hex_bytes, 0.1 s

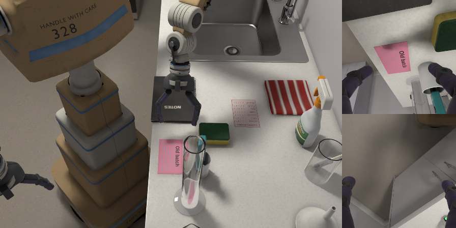R -333 699 316, 0 100 0, 72 0 69, 126, tips 0 -74 146, 0 74 147. L 17 812 648, -4 88 -48, 99 -3 -15, 84, tips 0 52 146, 0 -48 146. Camera 1805, 0 77 64, 100 0 0

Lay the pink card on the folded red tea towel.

8007F980280080080000080080080080080080075B7DA8B17EB81678767A8007E2801800818800
